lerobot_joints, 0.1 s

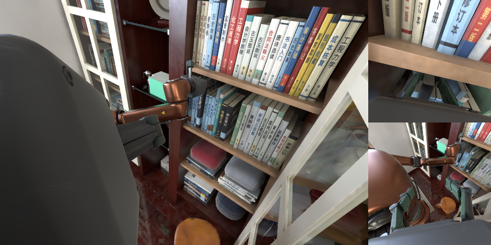R joints -19 84 88 135 -40 82 -8, 219 -231 1273, 47 62 -63, 86 -49 16, 100. L joints 61 6 -39 76 -26 -64 -117, 852 -34 1098, 99 1 -15, 1 -100 0, 21. Torso joints 355. Camera 171 -389 1421, 64 46 -61, 62 -78 6
{"right_j1.pos": -18.8, "right_j2.pos": 84.4, "right_j3.pos": 87.5, "right_j4.pos": 135.4, "right_j5.pos": -39.7, "right_j6.pos": 81.9, "right_j7.pos": -7.9, "right_grip.pos": 73, "left_j1.pos": 60.8, "left_j2.pos": 6.2, "left_j3.pos": -39.4, "left_j4.pos": 75.8, "left_j5.pos": -26.2, "left_j6.pos": -64.0, "left_j7.pos": -117.0, "left_grip.pos": 15, "t1.pos": 354.5}

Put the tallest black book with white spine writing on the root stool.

{"right_j1.pos": -18.8, "right_j2.pos": 84.3, "right_j3.pos": 87.6, "right_j4.pos": 135.5, "right_j5.pos": -39.7, "right_j6.pos": 81.9, "right_j7.pos": -7.8, "right_grip.pos": 73, "left_j1.pos": 58.8, "left_j2.pos": 6.3, "left_j3.pos": -40.0, "left_j4.pos": 80.5, "left_j5.pos": -27.3, "left_j6.pos": -66.8, "left_j7.pos": -117.9, "left_grip.pos": 0, "t1.pos": 354.8}
